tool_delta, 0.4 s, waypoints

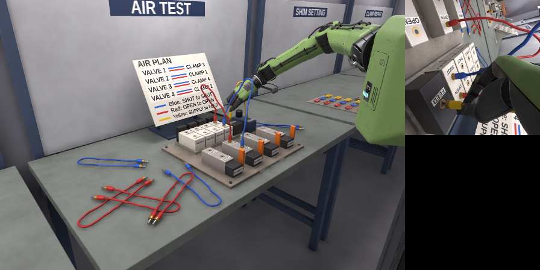R 134 374 1185, -52 79 33, -59 -5 -80, 0, tips 19 39 124, 21 57 126, 6 32 90, -10 39 107. Base. Camera 1361, 0 39 92, 100 0 0

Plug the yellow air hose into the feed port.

R500502506503500504500t501502499i500497499m500501502r500498498 B500500499
